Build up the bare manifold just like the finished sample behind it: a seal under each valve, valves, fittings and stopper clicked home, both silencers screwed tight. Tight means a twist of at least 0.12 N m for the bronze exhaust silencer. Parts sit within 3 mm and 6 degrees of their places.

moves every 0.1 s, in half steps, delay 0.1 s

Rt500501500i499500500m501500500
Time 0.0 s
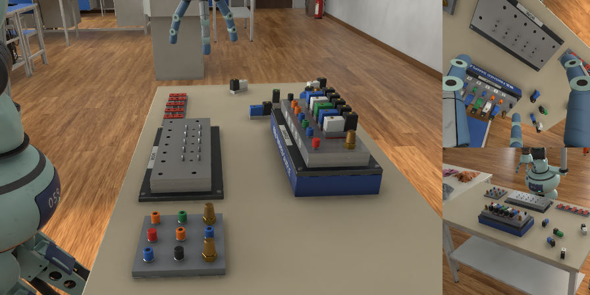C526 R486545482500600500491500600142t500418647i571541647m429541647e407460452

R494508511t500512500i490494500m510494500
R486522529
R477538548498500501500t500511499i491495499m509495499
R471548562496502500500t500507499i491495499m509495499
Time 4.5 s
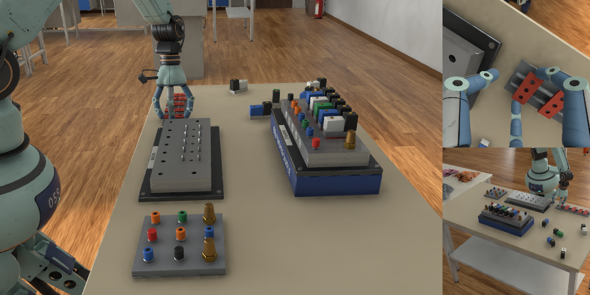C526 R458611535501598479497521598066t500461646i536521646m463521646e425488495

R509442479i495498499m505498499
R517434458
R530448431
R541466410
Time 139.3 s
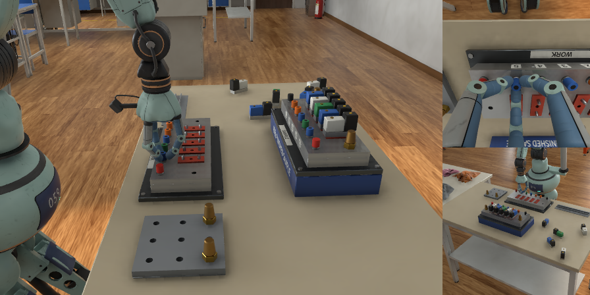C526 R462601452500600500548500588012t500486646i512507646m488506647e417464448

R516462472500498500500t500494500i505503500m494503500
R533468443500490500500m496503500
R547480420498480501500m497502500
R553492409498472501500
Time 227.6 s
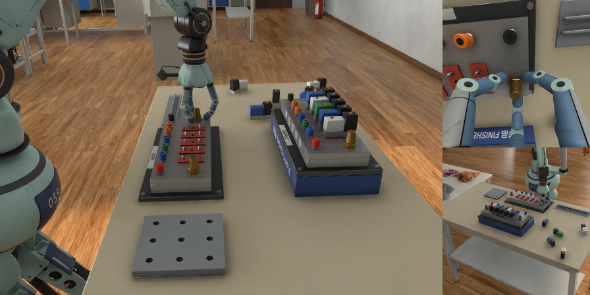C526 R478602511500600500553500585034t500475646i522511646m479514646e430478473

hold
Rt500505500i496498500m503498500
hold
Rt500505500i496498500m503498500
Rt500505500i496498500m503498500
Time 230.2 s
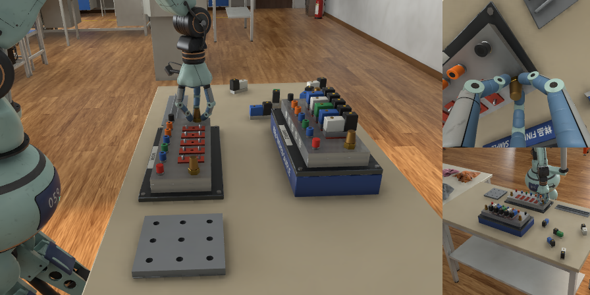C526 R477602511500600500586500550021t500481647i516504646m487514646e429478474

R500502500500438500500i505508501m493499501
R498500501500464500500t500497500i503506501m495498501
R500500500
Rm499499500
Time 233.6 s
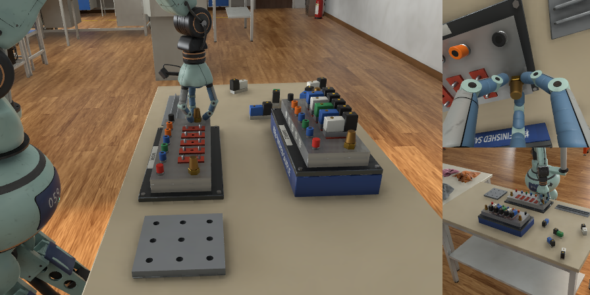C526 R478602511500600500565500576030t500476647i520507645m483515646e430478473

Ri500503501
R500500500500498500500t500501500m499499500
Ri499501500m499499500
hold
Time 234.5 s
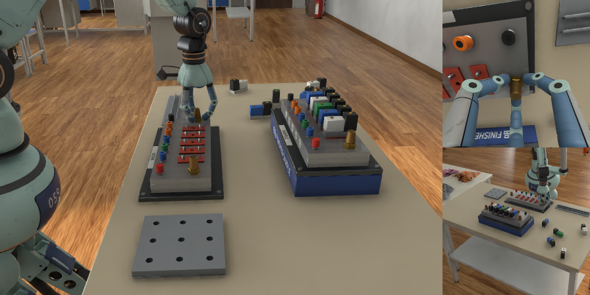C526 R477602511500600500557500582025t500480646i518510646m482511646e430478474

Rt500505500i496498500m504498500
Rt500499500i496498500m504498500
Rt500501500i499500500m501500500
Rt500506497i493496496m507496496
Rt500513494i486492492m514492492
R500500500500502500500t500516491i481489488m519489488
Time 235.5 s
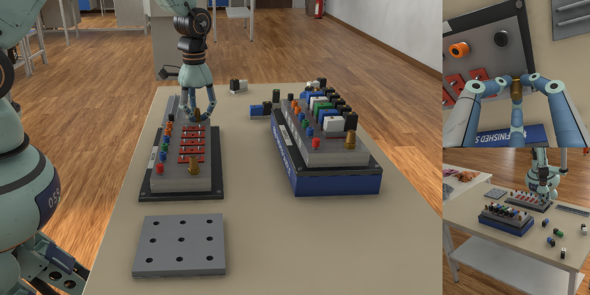C526 R478602511500600500571500570016t500484646i515506646m487510646e430478474

R501498502502570499500i479494489m513486491
R499500503502552499500i477496488m510483491
R500500504500530500500i475499488m507482492
Ri475500488m506480492
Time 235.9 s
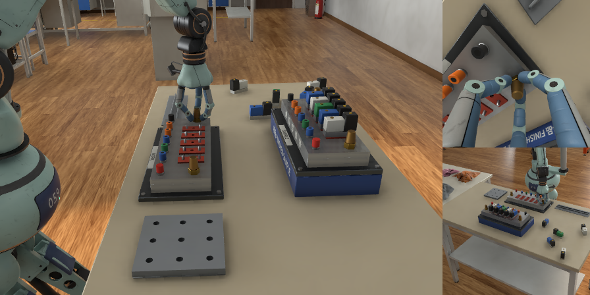C526 R477602511500600500595500532017t500484646i517502646m491514645e430478473

Rt500516493i477502490m507478491
Ri480503491m510477489
Rt500512494i486499494m510485492
R500500496500494500500t500504498i495501498m503494498
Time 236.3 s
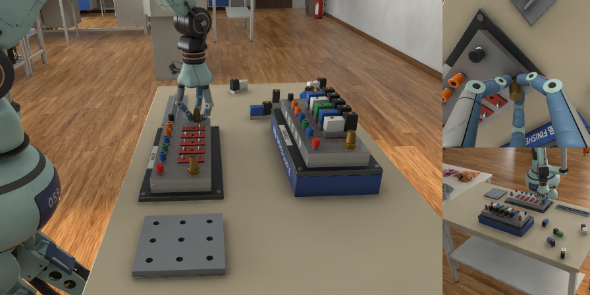C526 R477602512500600500595500530015t500484647i513502645m488513646e430478474

R500498496500484500500t500499499i501500500m499501500
R501498497500454500500t500497500i503502500m497502500
R501500497500424500500t500495500i504502500m496502500
R502502499500416500500t500493500i507507501m492501501
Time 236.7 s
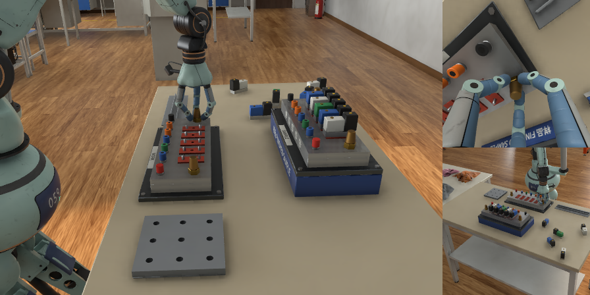C526 R477602511500600500585500552021t500481647i516503645m487515646e429477473

R500502500500424500500i507509501m493499501
R500502500500454500500t500497500i504508501m495498500
Ri501504501
Rm499499500
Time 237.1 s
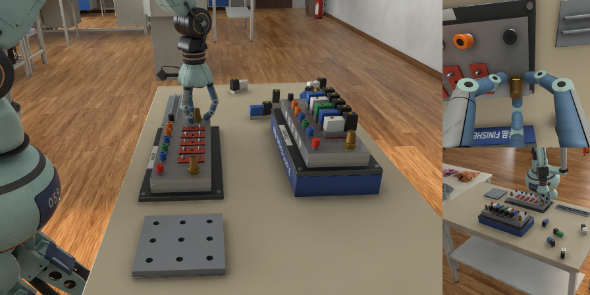C526 R478602511500600500554500584034t500475647i522511646m480514646e430478473

R500500500500500500500
hold
Rt500505500i495498500m503497500
hold
Rt500505500i495498500m504497500
Rt500505500i495497500m504498500
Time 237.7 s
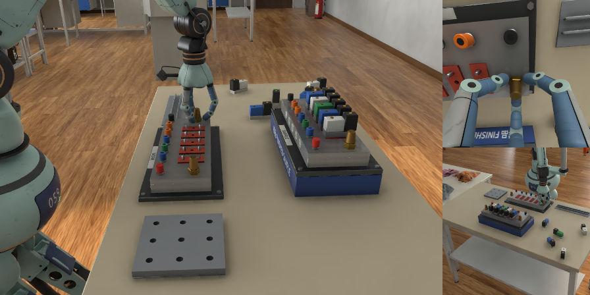C526 R478602511500600500554500584027t500479647i518510647m481511646e430478473

Rt500505500i495497500m504498500
Rt500505500i495497500m504498500
Rt500500499i499500500m504497500
R501500502t500504498i495497497m503498498
Rt500509495i488493493m510494494
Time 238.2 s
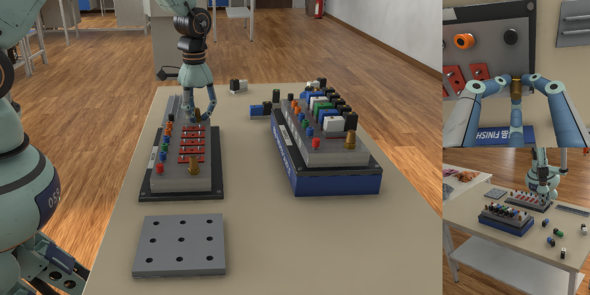C526 R478602511500600500554500584019t500482647i515509648m485509647e430478473

Rt500513494i485491491m513493492
R500500500500502500500t500512495i486492493
R500498500500516500500
R500498500500534500500
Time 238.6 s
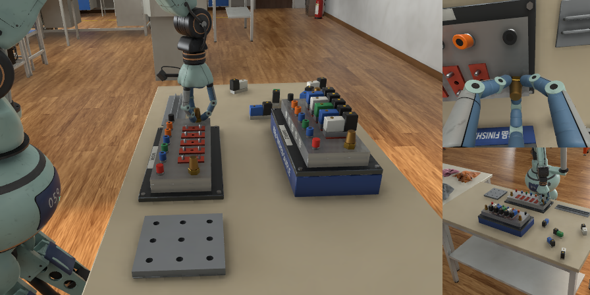C526 R477602511500600500556500583017t500483646i514508646m486508646e430478474

R500498500500558500500
R500498500500576500500i485493491m512491493
R500498500500570500500t500513494i482493490m512488492
R501498502500552500500t500515493i478495489m512484491
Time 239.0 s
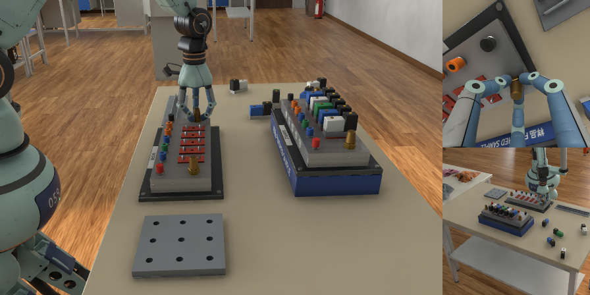C526 R478602511500600500587500549017t500483647i516504647m489512645e430478473

R501500502499528498500t500516492i476496488m510482491
Ri477498489m510480491
R501498497500502500500i479500490m510479490
hold
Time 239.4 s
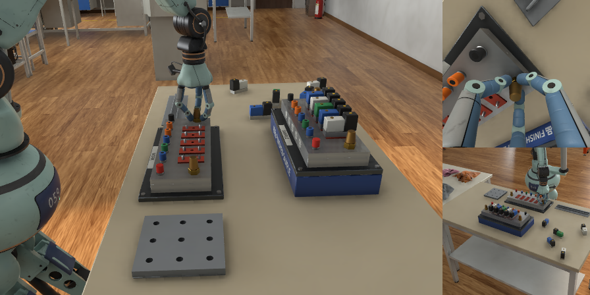C526 R477602512500600500594500533016t500483646i514502646m489513646e430478474

R501498497500498500500t500512495i486497493m511486492
R501498497500494500500t500504498i494500498m503494498
R501496497500484500500t500499500i501501500m499501500
R501496497500452500500t500497500i503502500m497502500
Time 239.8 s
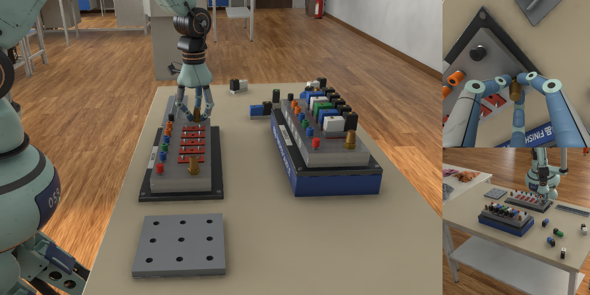C526 R477602512500600500593500536018t500482647i515502646m488513646e430478474

R501500497500424500500t500496500i504503500m496502500
R501502497500416500500t500493499i508508500m492501500
R500502500500424500500i506508500m493499500
R498500501500452500500t500497499i503507500
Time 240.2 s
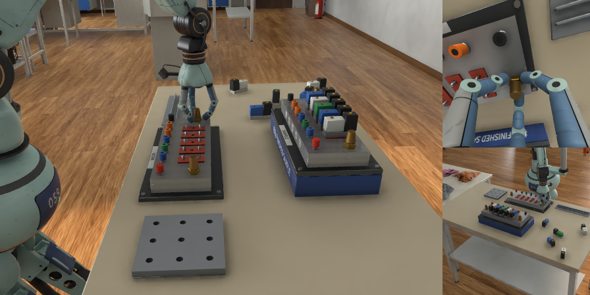C526 R478602511500600500562500579029t500476647i520507646m483515646e430478473

R498500501t500500501m497498500
Rt500501500
hold
Rt500505500i496498501m503498501
Ri496498500
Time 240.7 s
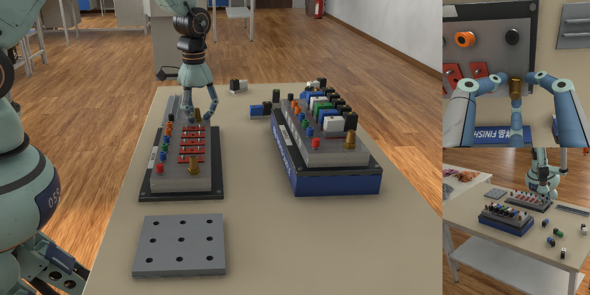C526 R477602512501600500551500586034t500475646i522512646m478513646e429478474

Rt500504500i496498500m504498500
Rt500505500i495497500m505497500
Rt500505500m505497500
Rt500505500i495498500m504497500
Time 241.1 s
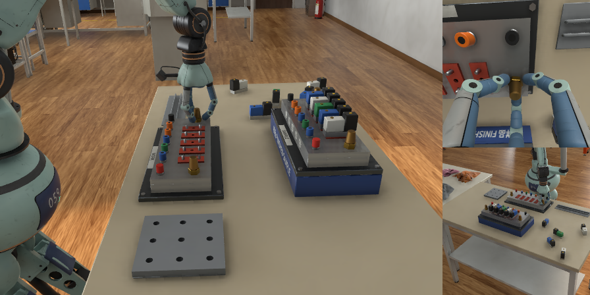C526 R477602512501600500551500586024t500480647i517510647m482511647e429478474

Rt500500499i495497500m501499500
Rt500499499i495497499
Rt500507497i493496496m508495496
Rt500514495i488493492m515491492
R502500499500502500500i487493492m516491492
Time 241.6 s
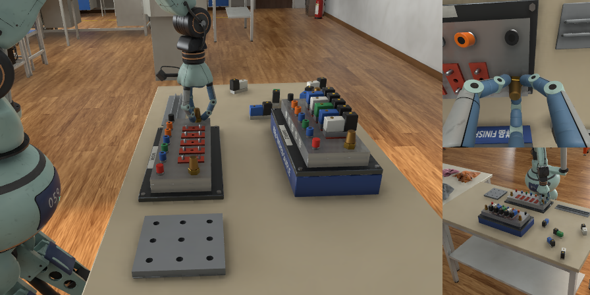C526 R477602512500600500551500586018t500482646i513507647m484509647e429478474

R502500499500514500500
R502500499500532500500m514491492
R502500499500558500500
R502500499500578500500m512489492
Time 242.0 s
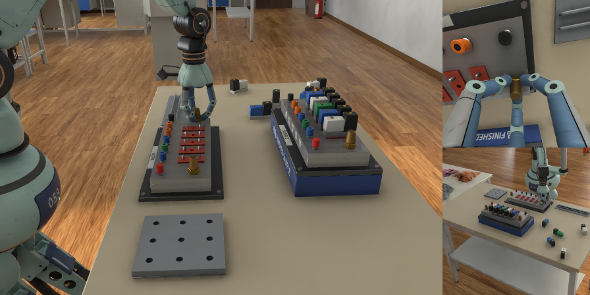C526 R477602511500600500566500576016t500484647i514506647m487510647e430478474

R500500500500572500500t500512494i483495491m511487492
R501500502500552500500t500514493i479496490m510485492
R499500503500528500500t500515492i476498488m510482491
Rt500517492i474499488m509480491
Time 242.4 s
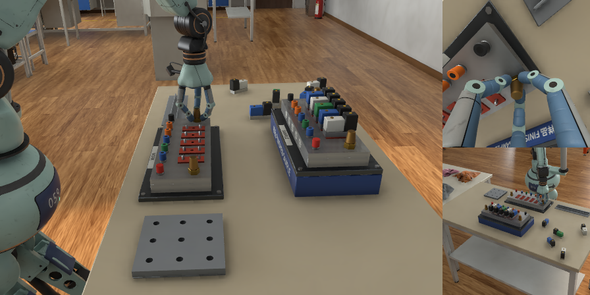C526 R478602511500600499592500539017t500483647i517502646m491513646e430478473

Rt500517491m509478490
Ri477501489m510477489
Rt500513494i485497492m511484491
R503498497500494500500t500504498i495500498m504494498
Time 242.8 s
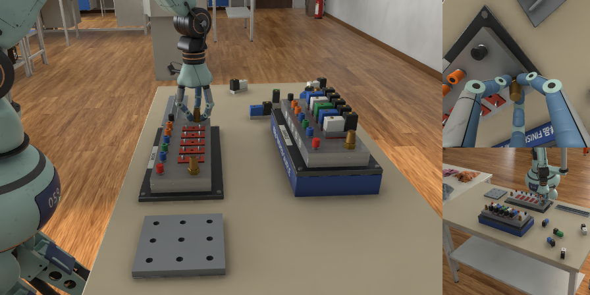C526 R477602512500600500593500537016t500483647i514502645m488513646e430478474

R503496497500484500500t500499500i502501500m500501500
R501498497500454500500t500497500i503502500m498502500
R501500497500426500500t500496500i504503500m496503500
R500500500500420500500t500493499i507508500m491502500
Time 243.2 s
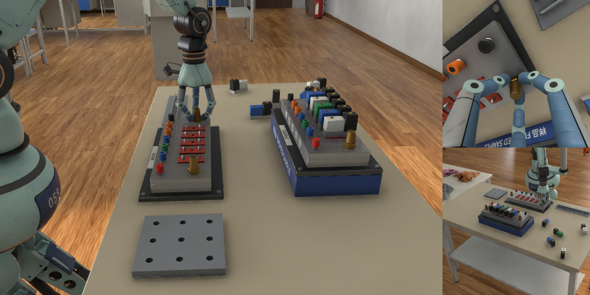C526 R477602511500600500581500559022t500480647i517503646m487514646e430478474

R500502500500434500500t500495499i507509500m492499500
R500502500500460500500t500497500i504507501m494498500
Ri501503501m497498500
hold
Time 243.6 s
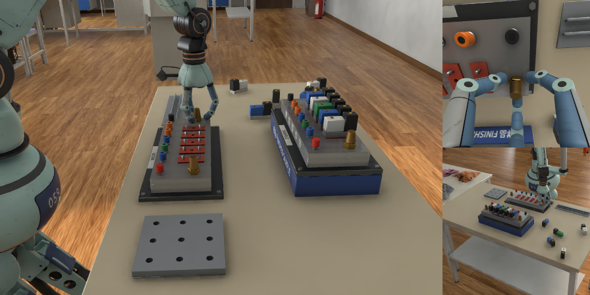C526 R478602511500600500551500586035t500475647i523512646m479514646e430478474

Ri499500500
Rt500506500i495498500m504497500
Ri495498500
Rt500506500i495498500m504497500
Rt500506500i495498500m504497500
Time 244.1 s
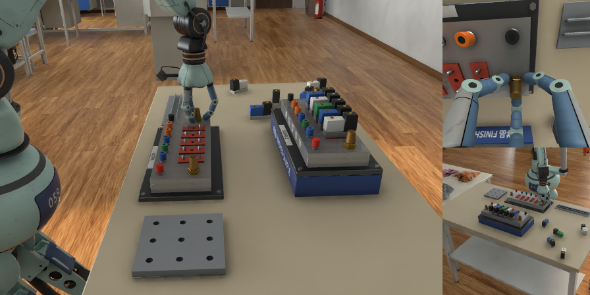C526 R478602511500600500552500586027t500480647i519510647m481511647e430478474

Rt500506500i495498500m504497500
Rt500501500i495497500m504497500
Rt500500499i495497500m505497500
Rt500506497i495497497m505497497
Rt500513494i489494493m511494493
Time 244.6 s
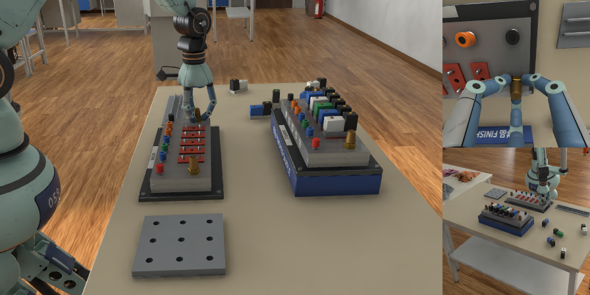C526 R478602511500600500552500586019t500482647i515508648m485508648e430478474

Rt500518492i482490489m517490489
R500498500500502500500t500518491i481489488m519490488
R500498500500516500500t500517492m518489489
R500498500500534500500
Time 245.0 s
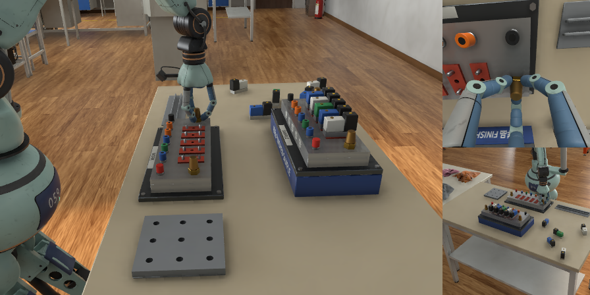C526 R477602511500600500554500584016t500484646i514508646m486509646e430478474

R500498500500558500500
R500498500502578499500
R501498502502572499500t500516492i479492488m514486489
R499498503500552500500i477495488m511483490
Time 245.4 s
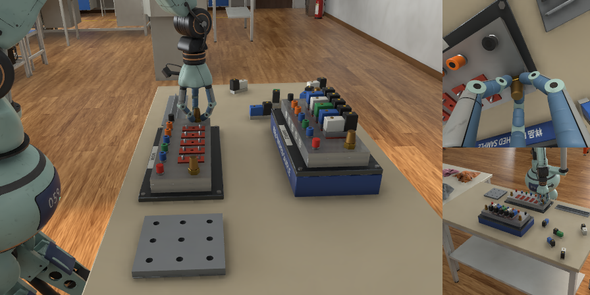C526 R478602511500600500586500552016t500484647i517504646m491512645e430478473

R500498504500528500500i475498488m509481491
Ri474499488m507480492
Ri474500488m506478491
hold
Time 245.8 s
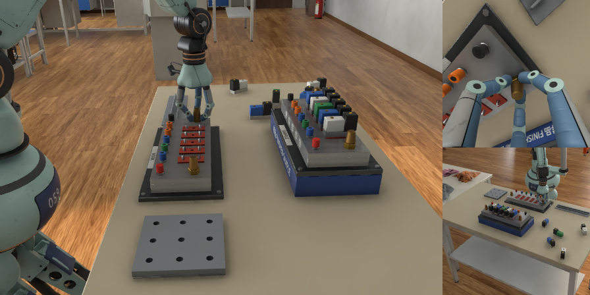C526 R477602511500600500593500536017t500484647i517503646m491514645e430478473

Rt501513494i482497491m509483492
R502496499t500504498i495500498m504494498
R501494497t500499500i504501501m502501500
R501488497t500497500i505502501m500502500
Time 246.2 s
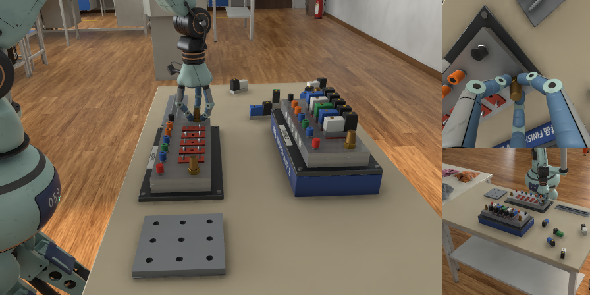C526 R477602512500600500593500536018t500483647i515502646m488514646e430478474

R501480497t500496499i506503500m497502499
R502464499500500500500t500493499i506507500m492501500
R500452500i504507500m492499500
R500446500t500497500i501506501m494498501
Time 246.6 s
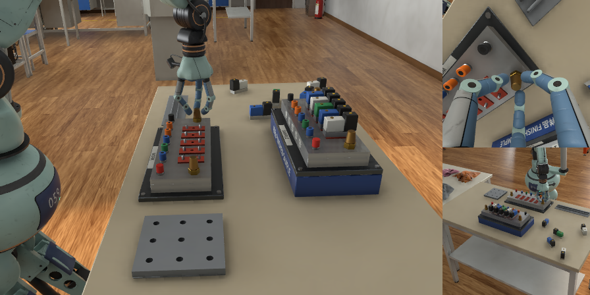C526 R478596511500600500593500536029t500477647i521507646m484515646e427475472

R500448500m496498500
R500468500i499502500m498498500
hold
R500500500
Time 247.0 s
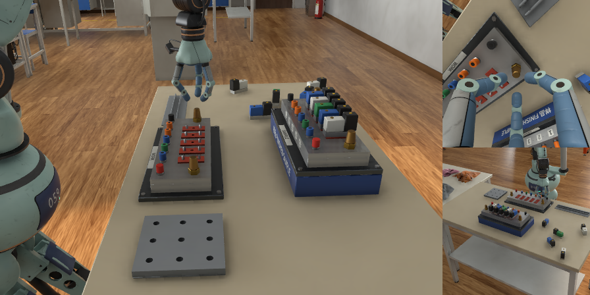C526 R477587511500600500593500536033t500475647i521512647m479513646e423471469

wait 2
B501502500
B502505500
B503508499
B504511499
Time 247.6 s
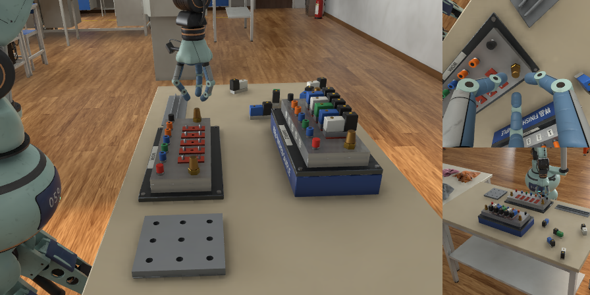C526 R478587512500600500593500536033t500475647i521512646m479512646e423471470

B505515499
B506518498
B507521498
B508524498
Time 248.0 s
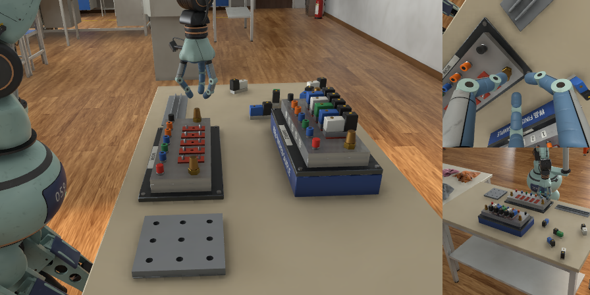C526 R480587518500600500594500535033t500475647i521512646m479512646e425471476

B509526498
B510529498
B510531498
B511533497
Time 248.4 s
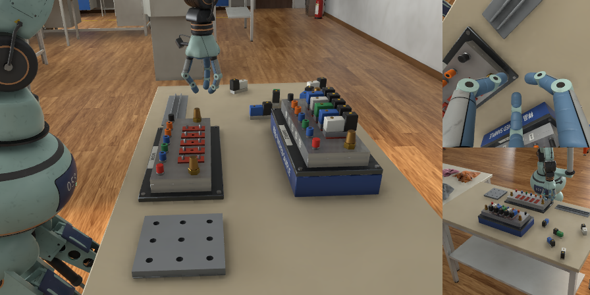C526 R483587529500600500594500535033t500475647i521512646m479512646e428471487

B512535497
B513536497
B513537497
B513538497
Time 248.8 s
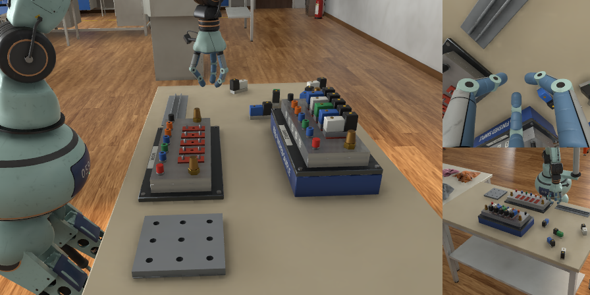C526 R488587544500600500594500534033t500475647i521512646m479512646e432471503

B513538497
B513538497
B513538496
B513538496
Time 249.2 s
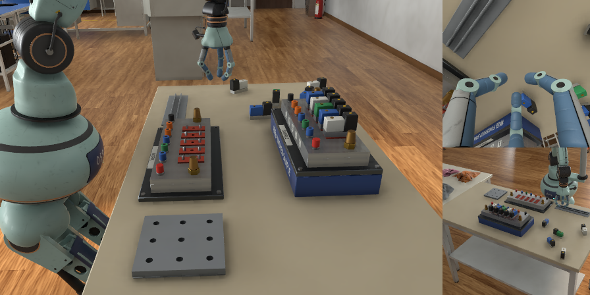C526 R493587560500600500594500533033t500475647i521512646m479512646e437471520

B513538497
B513536497
B513535497
B511533498
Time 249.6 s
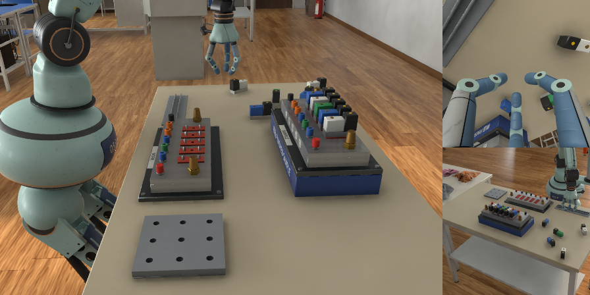C526 R498587576500600500595500532033t500475647i521512646m479512646e443471536

B511532498
B510530497
B510528497
B509525498
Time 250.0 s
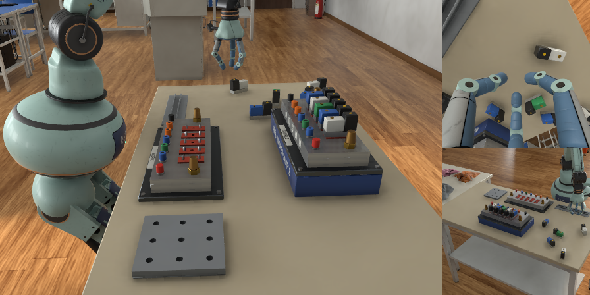C526 R503587590500600500595500531033t500475647i521512646m479512646e447471550

B508522498
B506519499
B505516499
B504513499
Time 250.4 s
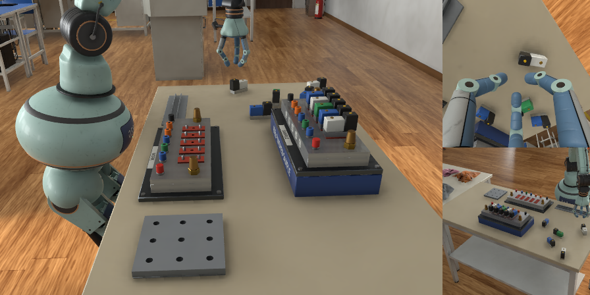C526 R507587599500600500595500531033t500475647i521512646m479512646e450471560

B504510499
B502507499
hold
hold
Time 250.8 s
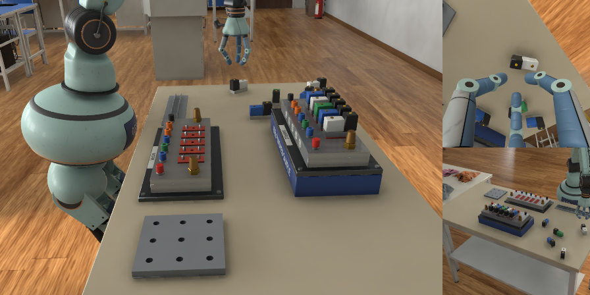C526 R508587604500600500595500530033t500475647i521512646m479512646e452471565

hold
hold
hold
hold
